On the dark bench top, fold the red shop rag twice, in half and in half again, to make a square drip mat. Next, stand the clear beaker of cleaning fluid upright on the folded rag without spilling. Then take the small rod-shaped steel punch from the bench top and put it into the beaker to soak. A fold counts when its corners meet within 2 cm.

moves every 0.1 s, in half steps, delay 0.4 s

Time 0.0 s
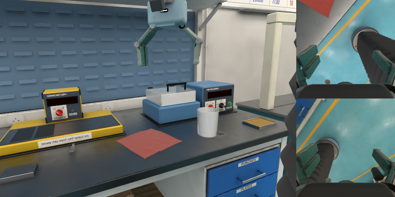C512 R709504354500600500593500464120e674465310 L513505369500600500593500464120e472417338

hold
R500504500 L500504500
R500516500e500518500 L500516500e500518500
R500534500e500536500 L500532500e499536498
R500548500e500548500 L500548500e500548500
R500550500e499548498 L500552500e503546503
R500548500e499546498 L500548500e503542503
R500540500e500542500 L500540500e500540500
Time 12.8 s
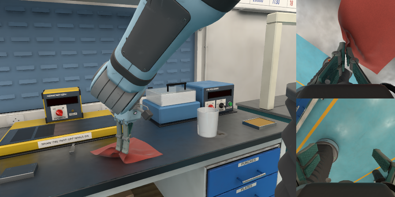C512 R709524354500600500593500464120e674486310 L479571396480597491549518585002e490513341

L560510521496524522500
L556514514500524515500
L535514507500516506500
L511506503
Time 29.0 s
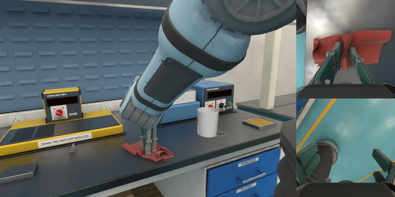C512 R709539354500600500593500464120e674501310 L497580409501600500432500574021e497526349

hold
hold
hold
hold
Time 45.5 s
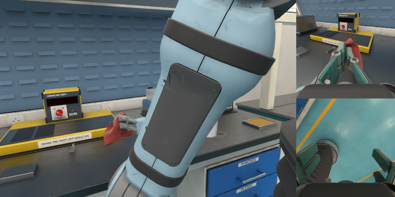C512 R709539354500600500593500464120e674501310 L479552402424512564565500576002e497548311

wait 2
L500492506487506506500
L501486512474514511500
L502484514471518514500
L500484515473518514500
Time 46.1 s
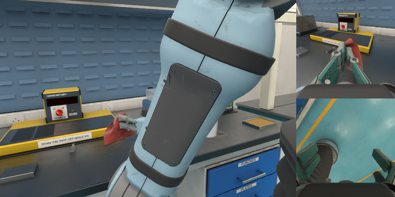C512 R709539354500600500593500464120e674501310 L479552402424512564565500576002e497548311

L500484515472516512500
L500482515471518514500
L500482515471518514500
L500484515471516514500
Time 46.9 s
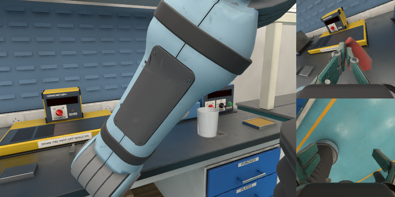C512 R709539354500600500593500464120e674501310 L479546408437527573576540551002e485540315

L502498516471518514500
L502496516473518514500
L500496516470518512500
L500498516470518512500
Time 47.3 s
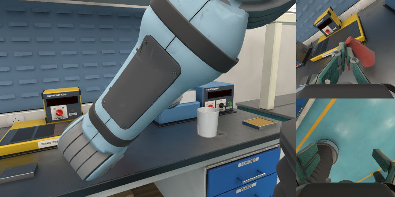C512 R709539354500600500593500464120e674501310 L479544411443537574577556531002e479533320

L502498514473518514500
L502496516473518514500
L502496516472516512500
L502498516472516512500
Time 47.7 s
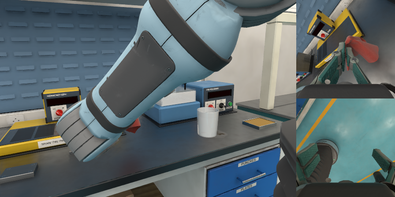C512 R709539354500600500593500464120e674501310 L480543415448548571573568507002e476529325

L502498516471518514500
L502496516471518514500
L500498516471518514500
L500498516473516514500
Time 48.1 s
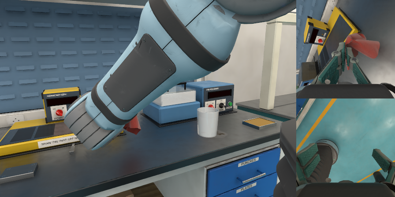C512 R709539354500600500593500464120e674501310 L480543419452558566565574482002e477526330

L502498516473516514500
L502496516473516514500
L502498516473518514500
L504498515475518513500
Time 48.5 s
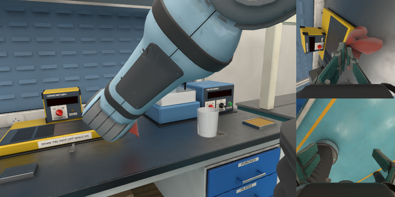C512 R709539354500600500593500464120e674501310 L480543423454567558553573457002e483526337

L503498510484510511500
hold
hold
hold
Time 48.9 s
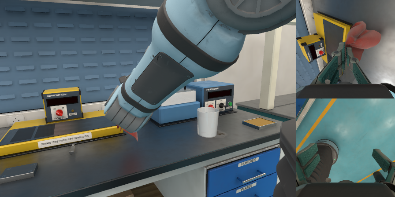C512 R709539354500600500593500464120e674501310 L480542426454574549539566436002e490525345

hold
hold
hold
hold
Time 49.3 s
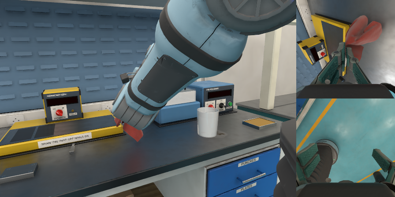C512 R709539354500600500593500464120e674501310 L481542427453575547535565432002e494525348

hold
hold
hold
hold
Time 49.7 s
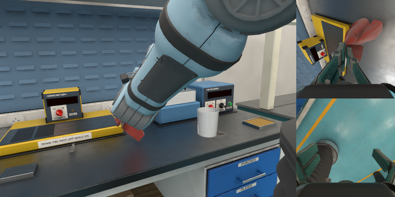C512 R709539354500600500593500464120e674501310 L481542427453575547535565432002e494525348

hold
hold
hold
hold
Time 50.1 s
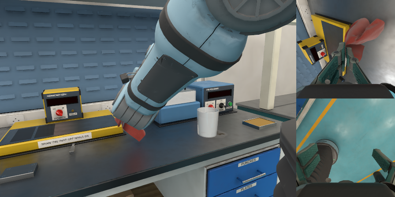C512 R709539354500600500593500464120e674501310 L481542427453575547535565432002e494525348

hold
hold
hold
hold
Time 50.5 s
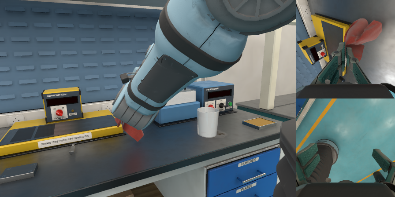C512 R709539354500600500593500464120e674501310 L481542427453575547535565432002e494525348

hold
hold
hold
hold
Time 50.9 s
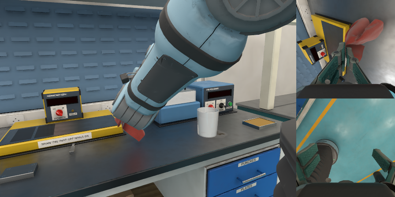C512 R709539354500600500593500464120e674501310 L481542427453575547535565432002e494525348

hold
hold
hold
hold
hold
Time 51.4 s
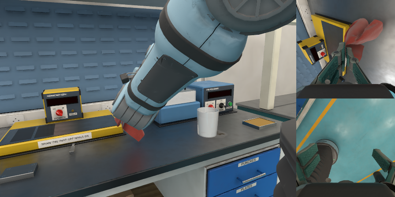C512 R709539354500600500593500464120e674501310 L481542427453575547535565432002e494525348

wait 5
L501532498502500499500
L504566493504500501500
L513574478509502504500
L523572463514502506500
L530566450519500509500
L534558445525498510500
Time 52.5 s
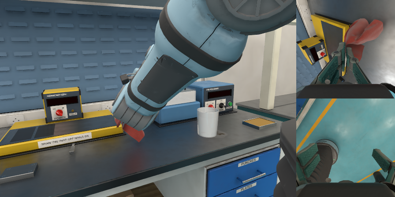C512 R709539354500600500593500464120e674501310 L481545427453575547535565432002e494526347

L535554440527498509500
L534550443527498509500
L519530466516498506500
L507512488
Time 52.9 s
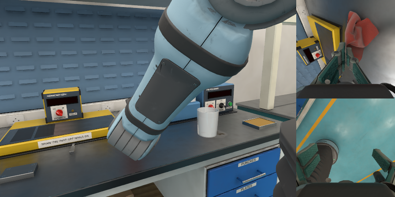C512 R709539355500600500593500464120e674501310 L485560420450567555531573440002e494537334

hold
L501502502500500500500
L500500500
hold
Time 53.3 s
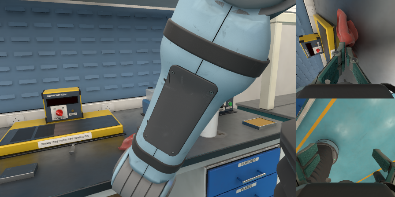C512 R709539354500600500593500464120e674501310 L492570409446553565527585454002e498547317

hold
hold
L513520478509498502500
L526538458517498501500
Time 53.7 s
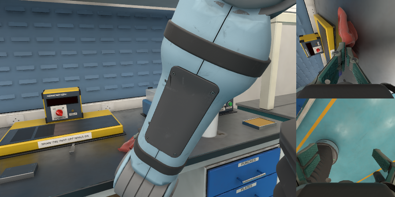C512 R709539355500600500593500464120e674501310 L492570409445553565527585454002e499547317

L529542455517498501500
L523538463510498499500
L514526477505500496500
L504510493501500498500
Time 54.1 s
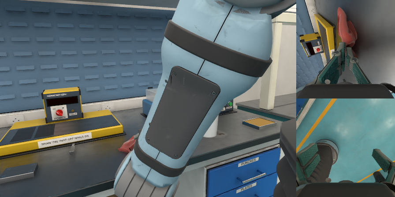C512 R709539355500600500593500464120e674501310 L493572407445551566527586456002e500548315

hold
hold
hold
L499492502500500500522
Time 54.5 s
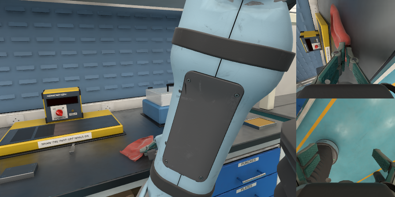C512 R710539354500600500593500464120e674501310 L498579400444545570528589465002e506552304

L497484503
L497482503
L501484498
L517486479
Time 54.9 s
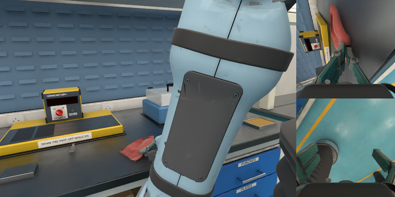C512 R709539354500600500593500464120e674501310 L498579400444546569529589464002e506552304

L529482463
L524470468
L512462484501502502500
L498472499492510502500
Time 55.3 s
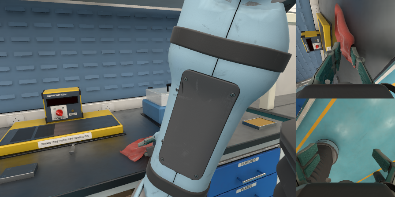C512 R709539354500600500593500464120e674501310 L497576400445546569529589464024e505552305

L489484505482520503500
L487492506478526502500
L487494506476526503500
L487494506476526503500
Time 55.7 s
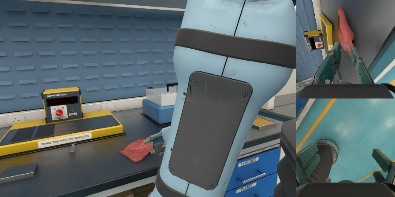C512 R710539354500600500593500464120e674501310 L502570394445546570528589464024e508553300

L487494506475528501500
L485494506475528501500
L483494507476530503500
L481496507474530503500
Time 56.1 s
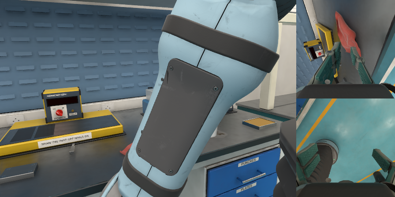C512 R709539354500600500593500464120e674501310 L500567395456555571519583447024e494548304

L481498507473528501500
L481498505475528501500
L481496505475528501500
L481496507473528501500
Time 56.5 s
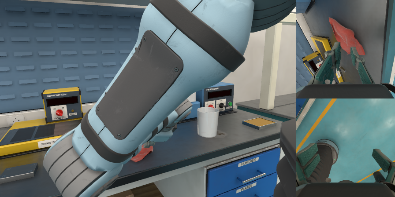C512 R709539354500600500593500464120e674501310 L497566396470567568504572431024e476534311

L481496507473528501500
L481498507475526501500
L481498507478526502500
L479498508478528502500
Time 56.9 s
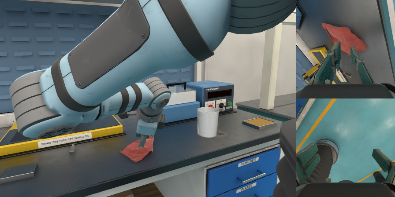C512 R709539354500600500593500464120e674501310 L493566397482579559487558420024e463513319

L479498506476528503500
L481500505476526503500
L483502505476528503500
L485504504478528502500
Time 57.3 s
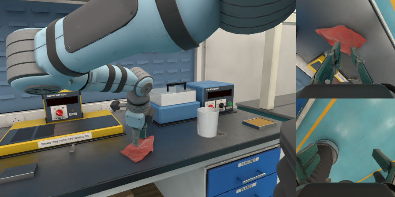C512 R709539354500600500593500464120e674501310 L489566399492588546469542415024e460500324

L487506504478528504500
L487506504476528505500
L488506503476526505500
L488510503478526504500
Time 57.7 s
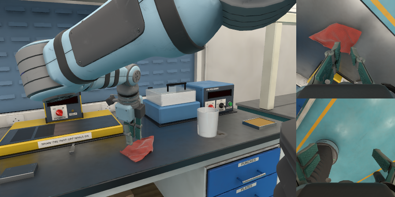C512 R709539354500600500593500464120e674501310 L484565400500595530450526417024e463506327

L488510501479524506500
L494506500487514506500
hold
hold
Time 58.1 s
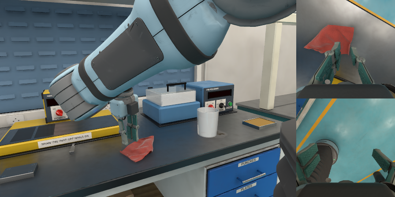C512 R709539354500600500593500464120e674501310 L481566401504599512433512426024e472515335

hold
hold
L502530499500500500506
L506556498
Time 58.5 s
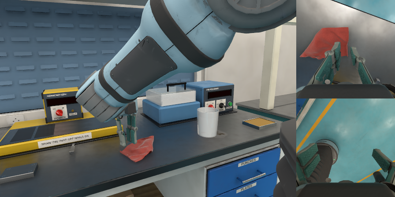C512 R709539355500600500593500464120e674501310 L480568402503600501425503434024e479518341

L504550499
L502532499
L500522500
L500518500502500501500
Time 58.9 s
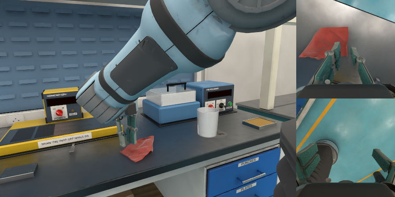C512 R709539354500600500593500464120e674501310 L480570401503600501425503434027e480519341

L500512500
L500506500501500502492
L501504502
L503504503500500500486
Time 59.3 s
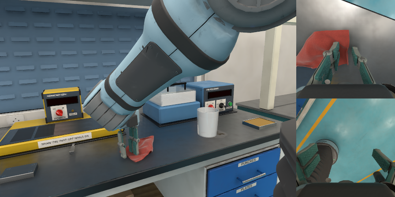C512 R709539354500600500593500464120e674501310 L481579401503600501425503434030e482522341

L503506503
L504506505500500500492
L506506507
L508506506
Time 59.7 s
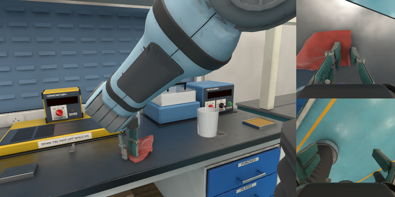C512 R709539354500600500593500464120e674501310 L481580401502600502425503434022e483523340

L508506506500500500495
L505506505
L503504503
hold
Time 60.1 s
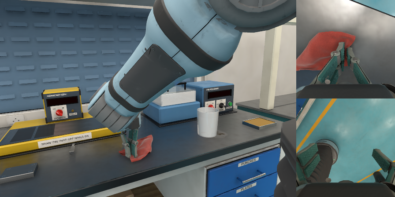C512 R709539354500600500593500464120e674501310 L482581403502600502425503434005e484523341

hold
hold
R498496501 L500500500
R499484502e500484500 L500488500e502484501
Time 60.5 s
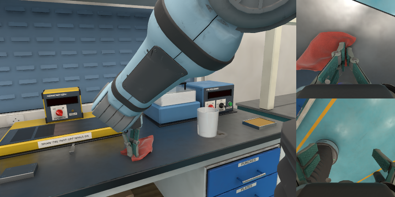C512 R709539354500600500593500464120e674501310 L483581403502600502425503434002e485523342

R501468502e500466500 L498470501e502466501
R500454500e500454500 L498454501e501454502
R499448498e501452502 L499446498e498454501
R499450498e500454500 L501448498e498456501
R499458498e500458500 L499458498e501458502
